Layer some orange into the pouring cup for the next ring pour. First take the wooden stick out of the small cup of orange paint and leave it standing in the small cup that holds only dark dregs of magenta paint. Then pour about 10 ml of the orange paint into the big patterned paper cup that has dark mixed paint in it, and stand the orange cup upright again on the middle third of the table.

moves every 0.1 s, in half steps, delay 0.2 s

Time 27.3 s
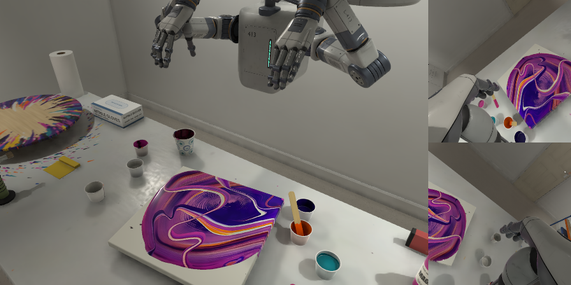C534 R472570464501600501435501424096t515488623i521606624m504606625r487607622l472604602e456561529 L540572432496600503557499582096t515512623i521394624m504394625r487393622l472396602e602572451

hold
Lm500502500
Li498500500m500519499r500511501l500502501
Li496500500m500544485r500542494l502524507
Li495500500m502556462r502564467l506554496
Lm502542456r503552448l507562468
Li498500500m502519468r502524454l504539454
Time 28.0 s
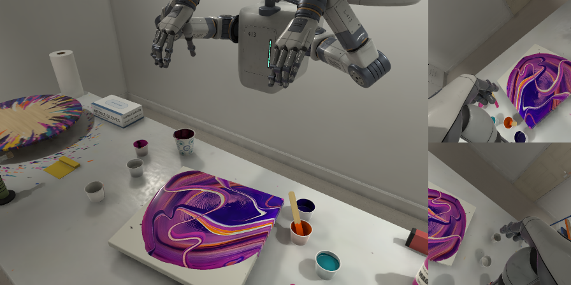C534 R472570464501600501435501424096t515488623i521606624m504606625r487607622l472604602e456561529 L540572432496600503557499582087t515512623i518395624m504426618r487421620l473410608e602572451

Lr501504475l502512462
Lm500502493
Lt500499500i499501500m500500495r500500497
R487500509500502500500 L502510496496496502500t500489501i499511501l500500498
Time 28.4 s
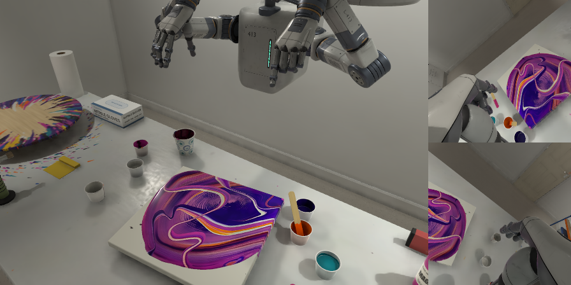C534 R472570464501600501435501424096t515488623i521606624m504606625r487607622l472604602e456561529 L540572432496600503557499582072t515512623i516395624m506456579r490460568l478461563e602572451

R469502524500506500500e476494531 L504528492488490503500t500488501e541504512
R458502534500508500500e467486548 L505544482482484507500t500485501i500515501r500500499e561508525
R456500538500508500500e467482556 L506558472475480509500t499487500i500513500
R454498538500508500500e471478559 L502566458473478511500t499487500i500513500
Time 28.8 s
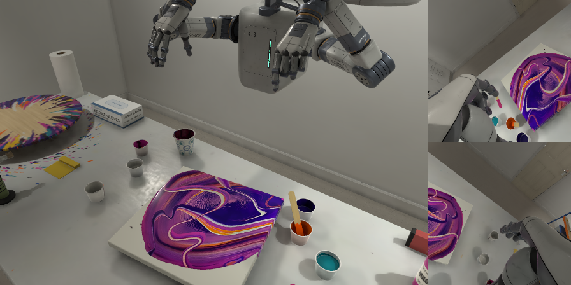C534 R467571467501600501433501426096t515488623i521606624m504606625r487607622l472604602e454561532 L541576430495600497553505585056t515502624i515405625m506456574r490460567l478461560e605573452

R454496538500508500500e475474561 L495568446471476510500t500487500i500512500
R456498538500508500500e479476561 L491566439471476510500t500498500i500502500
R454500538500508500500e483478559 L491570441471476510500t501489499i501511499m500500499r500500499l501500499
R452500535500508500500e487480557 L493572450471476510500t500498500i500505500m501500500r500499500l501500500
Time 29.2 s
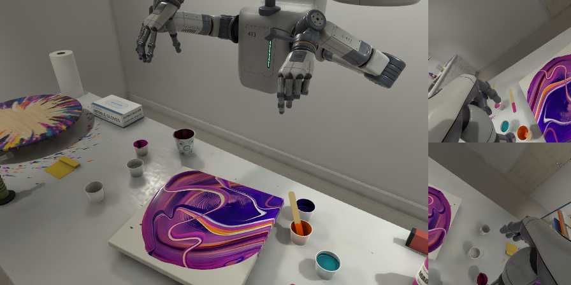C534 R457570475501600500428501430096t515488623i521606624m504606625r487607622l472604602e448556545 L541589419490597476537526589033t515486624i515421625m506456574r490460566l478461560e617577459

R452500535500508500500e489488549 L494572460469474510500t500497500i500504500m501500500r500500501
R452500537500508500500 L497570474469474510500t500497500i500504500r500500501
R454502538500508500500 L503570488471476510500t501482497i502517496m500500498r500500498l500500498
R454502538502508500500 L516574509471476510500t501500500i500501500m499500500r500500499l500500499
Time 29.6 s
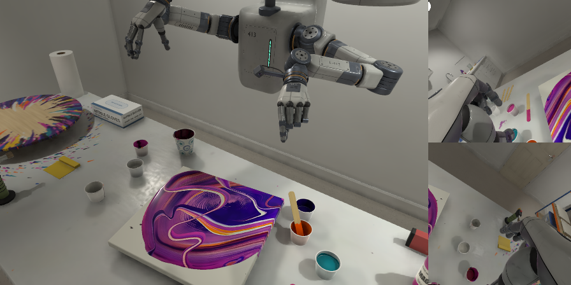C534 R447570483501600500424501435096t515488623i521606624m504606625r487607622l472604602e445552557 L541603408489588454518547586026t515483624i515426625m507456574r490460566l479461560e618583460

R454500538502508500500 L531578528471476510500t500503501i499494501l500501500
R456500534500508500500 L534580530475480509500r500500501l500500501
R458500532500508500500 L531582518482486505500m500500501
R471500522 L524574501490490503500i500499500
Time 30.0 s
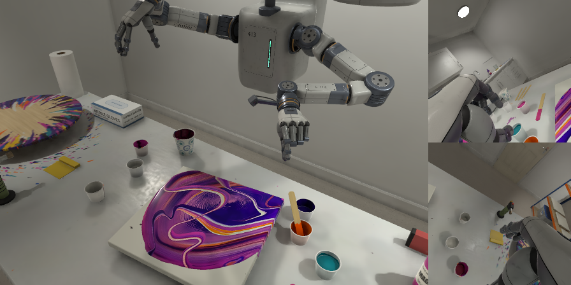C534 R437570491501600501421501439096t515488623i521606624m504606625r487607622l472604602e443554565 L546618411492576436500564576022t515479624i515428625m506456574r490460565l479461559e617593462

R487500509 L514558493496496502500
L506534492
hold
hold
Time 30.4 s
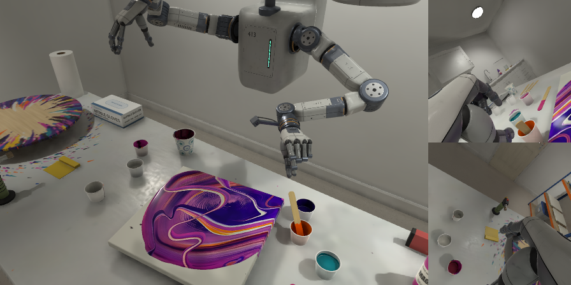C534 R432571495501600501419502441096t515488623i521606624m504606625r487607622l472604602e442556569 L551632411494571430494569572025t515481625i515426625m506456574r490460566l479461560e617600466

R500500500
hold
hold
L500498498
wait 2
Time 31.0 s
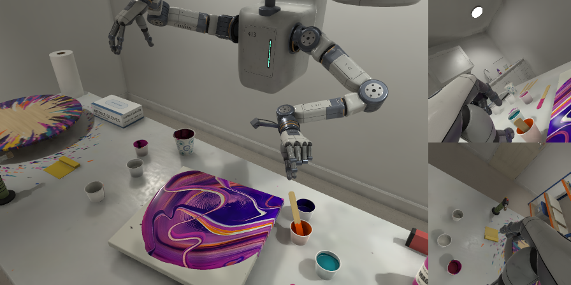C534 R432571495501600501419501441096t515488623i521606624m504606625r487607622l472604602e442556569 L551633411494572430494569572025t515481625i515426625m506456574r490460566l479461560e617600466

L500504498
L503518486500502498500
L504534472500504496500
L504540464
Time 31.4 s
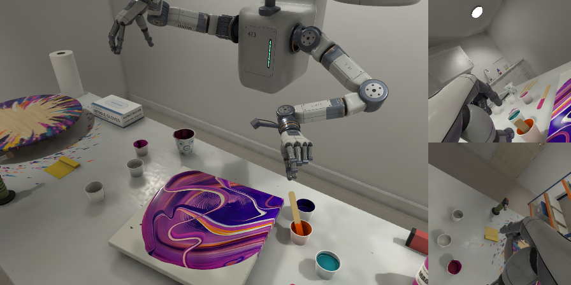C534 R432571495501600501419501441096t515488623i521606624m504606625r487607622l472604602e442556569 L551633410494572430495569572025t515481625i515426625m506456574r490460566l479461560e617600466

L502538466
L502534468
L500528472
L501516482
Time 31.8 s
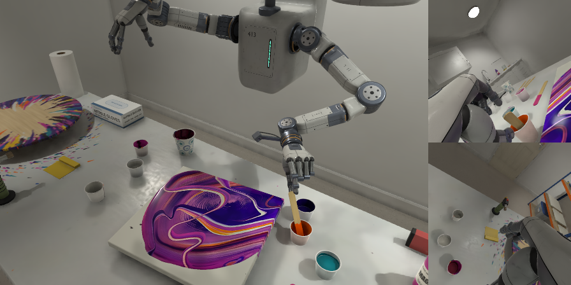C534 R432571495501600501419501441096t515488623i521606624m504606625r487607622l472604602e442556569 L551641403495572431497569572025t515481625i515426625m506456574r490460566l479461560e616602466

hold
L500500500
hold
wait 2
Lt500493500i500505500
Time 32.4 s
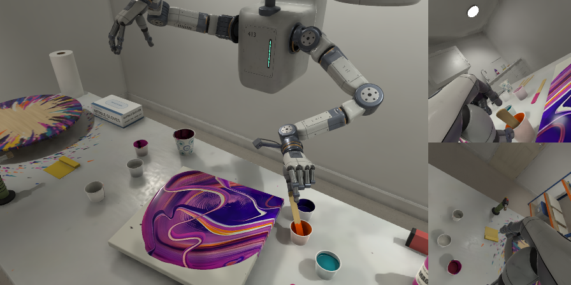C534 R432571495501600501419501441096t515488623i521606624m504606625r487607622l472604602e442556569 L551644400495572431497569572025t515481625i515426625m506456574r490460566l479461560e614603466

hold
Lt500493500i500505500
Lt500494500i500505500
Lt500494500i500505500
Lt500495500i500505500
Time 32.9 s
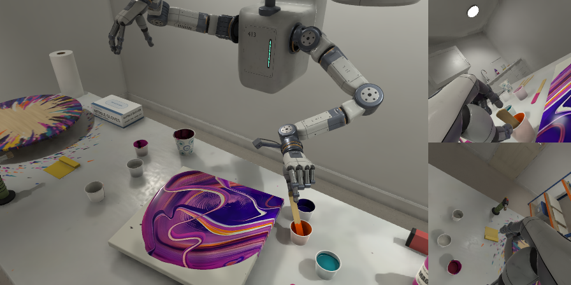C534 R432571495501600501419501441096t515488623i521606624m504606625r487607622l472604602e442556569 L551644400495572431497569572015t515474625i515431625m506456574r490460566l479461560e614603466

Lt500494500i500505500
Lt500494500i500505500
Lt499494500i500506500
Lt500494500i501506500
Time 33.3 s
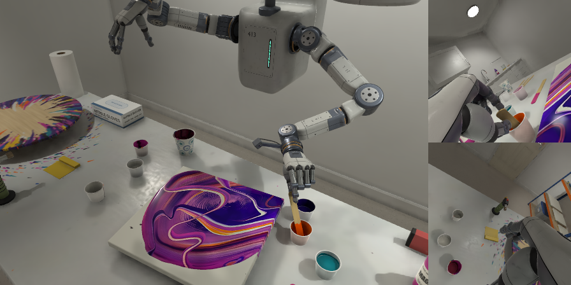C534 R432571495501600501419501441096t515488623i521606624m504606625r487607622l472604602e442556569 L551644400495572431497569572006t515467625i515437626m506456574r490460566l479461560e614603466

Lt500494500i501506500
Lt500494500i501506500
Li501506500
Lt500497499i500503499
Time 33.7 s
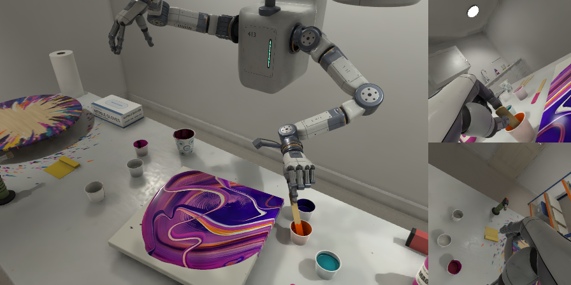C534 R432571495501600501419501441096t515488623i521606624m504606625r487607622l472604602e442556569 L551644400495572431497569572000t515460625i516443626m506456574r490460566l479461560e614603466

Lt501493497i501507497m500500498r500500499l500500499
Lt501490496i501509496m500500497r500500497l501500497
Lt501488496i501506497m500500497
Lt501489496i501504497m500500497r500500497
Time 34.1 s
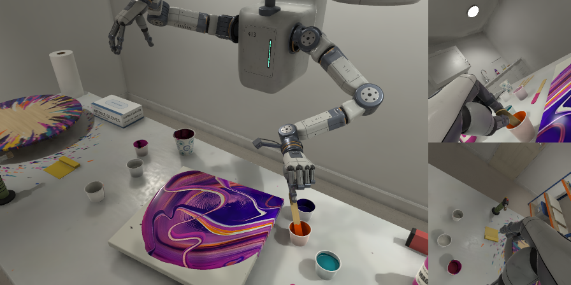C534 R432571495501600501419501441096t515488623i521606624m504606625r487607622l472604602e442556569 L551644400495572430497569572000t515460625i517448626m506456573r490460565l479461559e614603466

Lm500500497r500500497l501500497
Lt502489496m500500497
Lt502491497i501508497m500500497r500500497
Lt502493497m500500497r500500497l500500498
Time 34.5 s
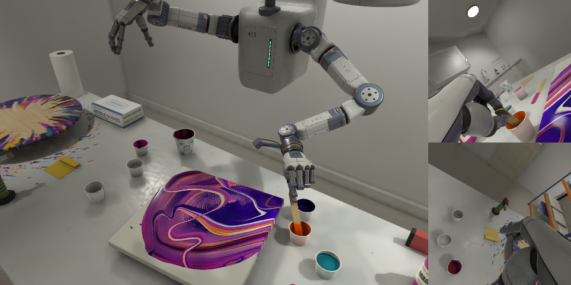C534 R432571495501600501419501441096t515488623i521606624m504606625r487607622l472604602e442556569 L551644400495572431497569572000t515458624i516445625m506456570r490460561l479461555e614603466

hold
L500502500m500500497r500499498l500499498
hold
hold
